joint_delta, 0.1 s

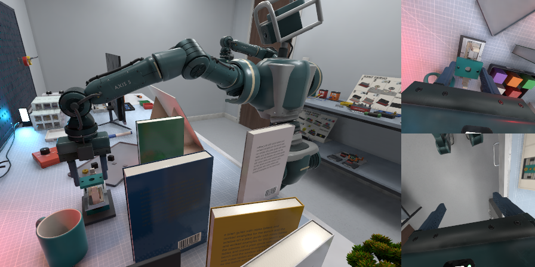R joints 109 11 -83 87 -71 101 -101, 416 15 289, 0 0 -100, 0 100 0, 110. L joints 54 123 -108 53 139 -68 95, -58 783 106, 0 0 -100, -1 -100 0, 56. Torso joints 303. Base. Camera -589 766 432, 79 -48 -38, -50 -86 5

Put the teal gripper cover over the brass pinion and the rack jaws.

L500504499510499506502490 B500500500
